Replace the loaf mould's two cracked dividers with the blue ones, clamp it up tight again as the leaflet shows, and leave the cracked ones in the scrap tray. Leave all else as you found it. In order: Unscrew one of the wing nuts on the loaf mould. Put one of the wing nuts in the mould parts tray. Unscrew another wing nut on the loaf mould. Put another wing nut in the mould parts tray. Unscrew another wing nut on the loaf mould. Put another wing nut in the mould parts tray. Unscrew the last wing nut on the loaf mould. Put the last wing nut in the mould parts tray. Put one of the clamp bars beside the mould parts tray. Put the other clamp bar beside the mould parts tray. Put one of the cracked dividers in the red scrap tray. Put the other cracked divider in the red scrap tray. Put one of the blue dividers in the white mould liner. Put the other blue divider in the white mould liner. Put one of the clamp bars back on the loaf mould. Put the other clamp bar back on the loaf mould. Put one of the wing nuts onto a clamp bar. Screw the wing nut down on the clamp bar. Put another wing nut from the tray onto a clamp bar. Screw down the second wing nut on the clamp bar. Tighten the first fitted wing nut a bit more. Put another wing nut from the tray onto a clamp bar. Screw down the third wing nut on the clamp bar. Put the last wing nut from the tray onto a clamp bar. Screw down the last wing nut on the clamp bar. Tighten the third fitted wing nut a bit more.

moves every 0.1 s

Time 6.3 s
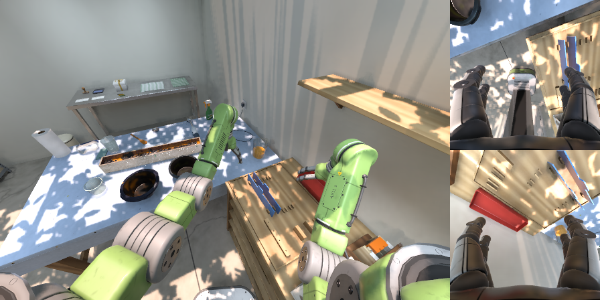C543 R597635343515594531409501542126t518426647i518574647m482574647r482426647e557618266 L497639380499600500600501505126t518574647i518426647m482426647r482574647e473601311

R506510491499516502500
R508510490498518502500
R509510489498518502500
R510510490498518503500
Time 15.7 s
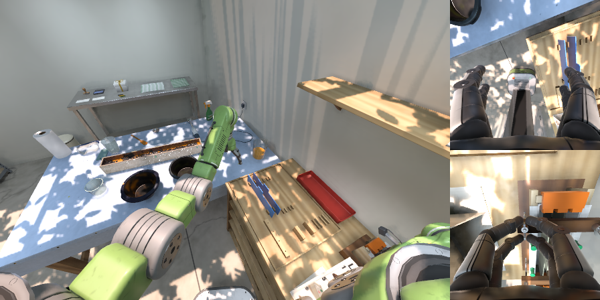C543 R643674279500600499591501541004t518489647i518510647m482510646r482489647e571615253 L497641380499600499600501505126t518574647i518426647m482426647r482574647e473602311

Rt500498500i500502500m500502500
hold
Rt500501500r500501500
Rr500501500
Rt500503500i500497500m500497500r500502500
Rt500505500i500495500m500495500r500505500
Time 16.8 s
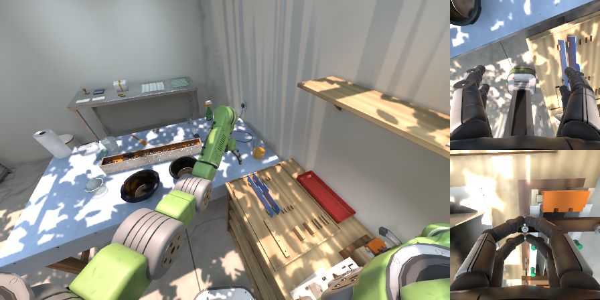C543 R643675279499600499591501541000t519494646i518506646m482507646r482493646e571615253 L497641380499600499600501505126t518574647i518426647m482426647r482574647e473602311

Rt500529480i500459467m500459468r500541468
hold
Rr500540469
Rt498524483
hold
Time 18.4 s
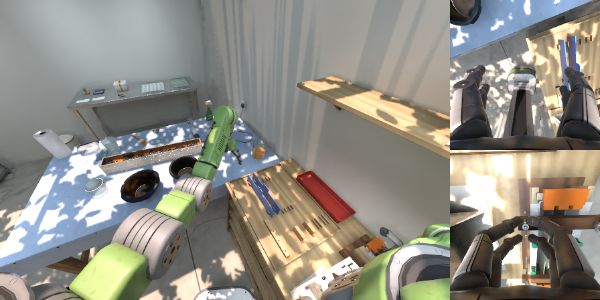C543 R643674279500600499591501541009t518487647i518512647m482512647r482488647e571615253 L497641380499600500600501505126t518574647i518426647m482426647r482574647e473602311

R500500501
hold
hold
hold
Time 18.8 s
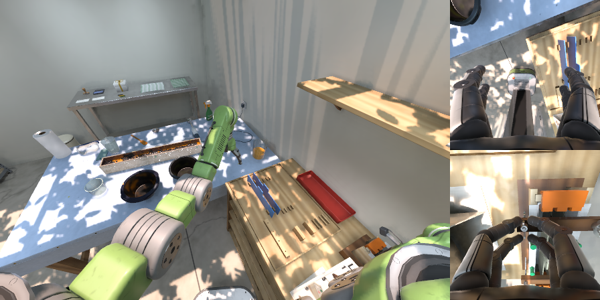C543 R643674279499600499591501541008t518488646i518512647m482512647r482488647e571615253 L496641380499600499600501505126t518574647i518426647m482426647r482574647e472602310

hold
Rt500505500i500494500m500494500r500506500
hold
Ri500494500m500494500r500506500
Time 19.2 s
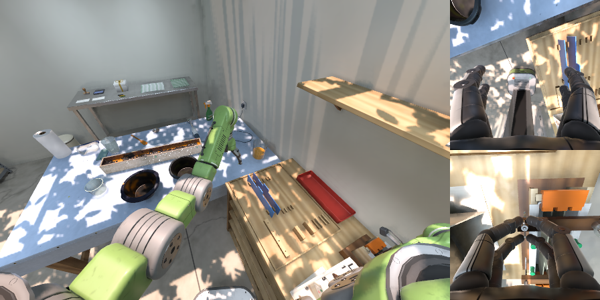C543 R643674279499600499591501541002t518490647i518509647m482508647r482491647e571615253 L496641380499600499600501505126t518574647i518426647m482426647r482574647e473602311

Rt500502499i500497498m500496498r500504498
Rt500506497i500492496m500490495r500510495
Rt500510494i500486492m500484491r500515491
Rt500511494i500485492m500483491r500516491
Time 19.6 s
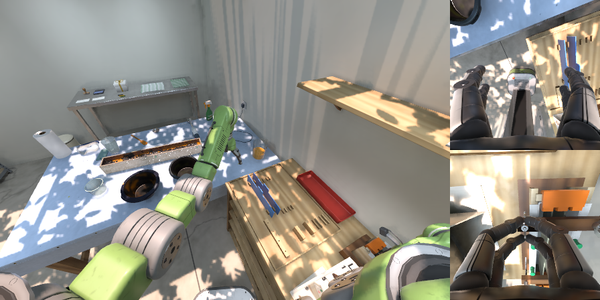C543 R643674279499600499591501541000t518492646i518506646m482507646r482493646e571615253 L496641380499600499600501505126t518574647i518426647m482426647r482574647e472602311

Rt500510496i500488494m500485493r500514493
Rt500507497i500492496m500489495r500510495
R499498500t500508497i500491496r500511495
Rt500507497i500492496
Rt500508497i500491496
Rt500509496i500489495m500487493r500513494
Rt500510495i500488494m500485492r500515493
Rt500511495i500487494m500484492r500516492
R499498499501497500500
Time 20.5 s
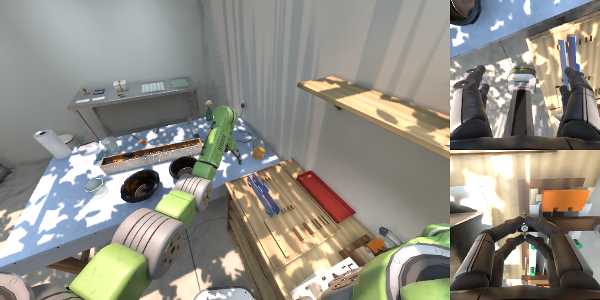C543 R643674279499600499591501541000t518492646i518506646m482507646r482493646e571615253 L496641380499600499600501505126t518574647i518426647m482426647r482574647e472602311

R499498499501492500500e501506500
R499498500500487499500 Le500497500
R499498500500486499500e501503501
R499498500500485500500
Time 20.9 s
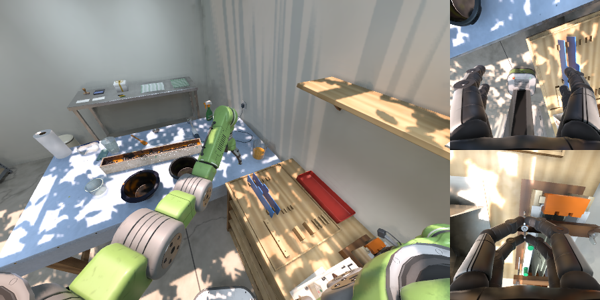C543 R643675279500600499584500554000t518492646i518506646m482506646r482492646e571617253 L496641380499600500600501505126t518574647i518426647m482426647r482574647e472602311

R499498500500485500500
R499498500500489500500
R499498500500494500500t500509496i500487494m500488494r500515493
Rt500510495i500486493m500486493r500517492
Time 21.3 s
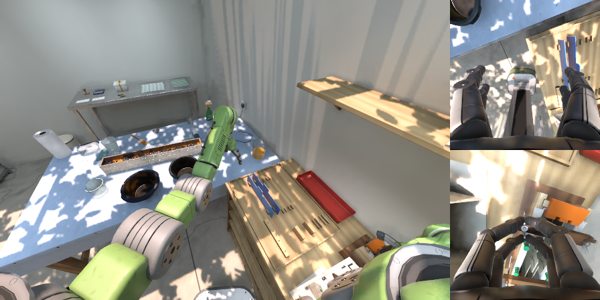C543 R643674279500600499575501566000t518492646i518507646m482506646r482492646e571616253 L496641380499600499600501505126t518574647i518426647m482426647r482574647e472602311

hold
hold
R499498500500485500500
R499498500500469500500e501500501
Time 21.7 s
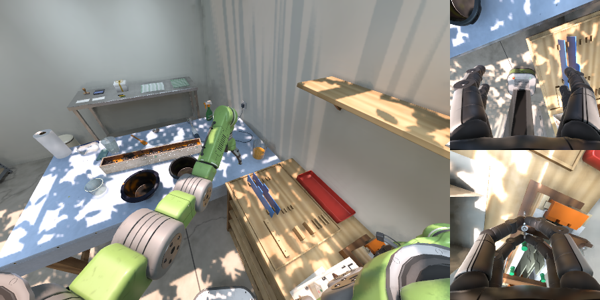C543 R643674279500600499565501576000t518492646i518506646m482506646r482492646e571616253 L496641380499600499600501505126t518574647i518426647m482426647r482574647e472602311

R499498499500457500500
R499498499500451500500e501502500
R499498499501448500500 Le500496500
R499498499501447500500e501500500
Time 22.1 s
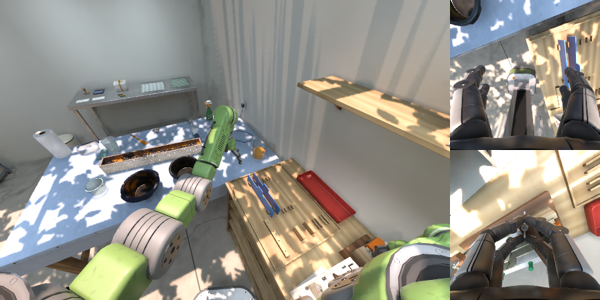C543 R644674279500600499510501600000t519492646i518507646m482506646r482493646e571615253 L496641380499600499600501505126t518574647i518426647m482426647r482574647e472602311

R499499499500447500500
R499498499500447499500e501503501
R499498499500447500500
R499498499500447500500e501500501
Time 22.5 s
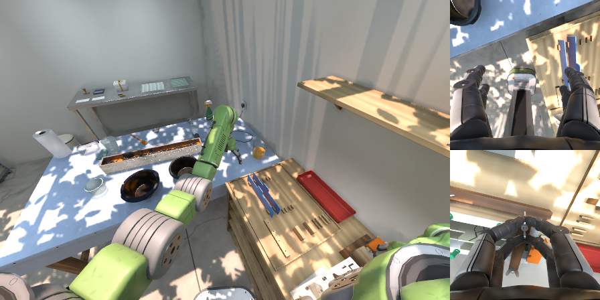C543 R644674279500600500430500572000t519493646i518507646m482506646r482493646e571615253 L496641380499600499600501505126t518574647i518426647m482426647r482574647e473602311

R499498499500447500500
R499498498500447499500e500501501
R500498498500447499500e501503501 Le500495499
R500498498500448500500
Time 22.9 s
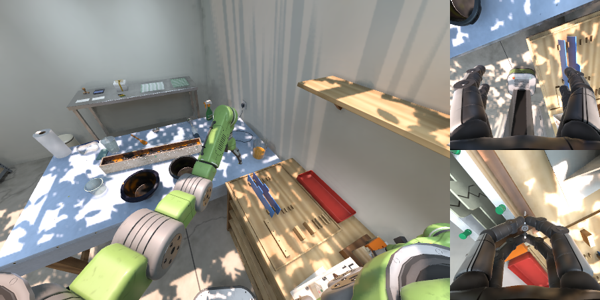C543 R644675279500600500400500504000t519493646i518507646m482506646r482493646e571617253 L497641380499600499600501505126t518574647i518426647m482426647r482574647e473603310

R500498498500454500500e502501501
R500498498501462500500
R500498499500477500500
R500498498500491499500
